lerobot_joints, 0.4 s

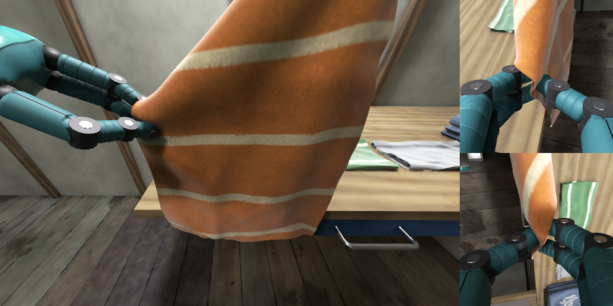R joints 143 58 -102 112 124 -84 73, 362 -110 1184, 15 -14 -98, 99 0 16, 0, tips 0 -4 143, 12 6 145, -12 6 146. L joints 30 69 -27 134 -94 44 -120, 366 101 1002, 29 -79 -54, -95 -18 -25, 0, tips 0 7 145, 12 -3 145, -12 -3 146. Torso joints 488. Base. Head 0 32. Camera 198 0 1068, 85 0 -53, 0 -100 0
{"right_j1.pos": 142.7, "right_j2.pos": 57.7, "right_j3.pos": -102.0, "right_j4.pos": 111.6, "right_j5.pos": 123.8, "right_j6.pos": -83.9, "right_j7.pos": 73.1, "right_grip.pos": 0, "right_thumb_x.pos": 0.0, "right_thumb_y.pos": -3.9, "right_thumb_z.pos": 142.8, "right_index_x.pos": 11.5, "right_index_y.pos": 6.4, "right_index_z.pos": 145.2, "right_middle_x.pos": -11.5, "right_middle_y.pos": 5.8, "right_middle_z.pos": 145.7, "left_j1.pos": 30.2, "left_j2.pos": 69.2, "left_j3.pos": -26.6, "left_j4.pos": 134.5, "left_j5.pos": -94.1, "left_j6.pos": 44.2, "left_j7.pos": -119.8, "left_grip.pos": 0, "left_thumb_x.pos": 0.0, "left_thumb_y.pos": 6.8, "left_thumb_z.pos": 144.7, "left_index_x.pos": 11.5, "left_index_y.pos": -3.2, "left_index_z.pos": 145.0, "left_middle_x.pos": -11.5, "left_middle_y.pos": -3.4, "left_middle_z.pos": 146.4, "t1.pos": 488.4, "forward.pos": 0.0, "left.pos": 0.0, "turn_left.pos": 0.0, "pan.pos": -0.1, "tilt.pos": 32.0}

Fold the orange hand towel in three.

{"right_j1.pos": 139.1, "right_j2.pos": 54.8, "right_j3.pos": -102.8, "right_j4.pos": 103.5, "right_j5.pos": 120.4, "right_j6.pos": -84.1, "right_j7.pos": 68.1, "right_grip.pos": 0, "right_thumb_x.pos": 0.0, "right_thumb_y.pos": 3.2, "right_thumb_z.pos": 139.3, "right_index_x.pos": 11.5, "right_index_y.pos": -0.4, "right_index_z.pos": 142.2, "right_middle_x.pos": -11.5, "right_middle_y.pos": -1.6, "right_middle_z.pos": 142.5, "left_j1.pos": 34.3, "left_j2.pos": 65.6, "left_j3.pos": -28.6, "left_j4.pos": 127.0, "left_j5.pos": -91.5, "left_j6.pos": 45.8, "left_j7.pos": -125.4, "left_grip.pos": 0, "left_thumb_x.pos": 0.0, "left_thumb_y.pos": -3.6, "left_thumb_z.pos": 139.4, "left_index_x.pos": 11.5, "left_index_y.pos": 2.5, "left_index_z.pos": 142.3, "left_middle_x.pos": -11.5, "left_middle_y.pos": 6.1, "left_middle_z.pos": 142.3, "t1.pos": 489.1, "forward.pos": 0.1, "left.pos": 0.0, "turn_left.pos": 0.0, "pan.pos": -0.1, "tilt.pos": 31.9}
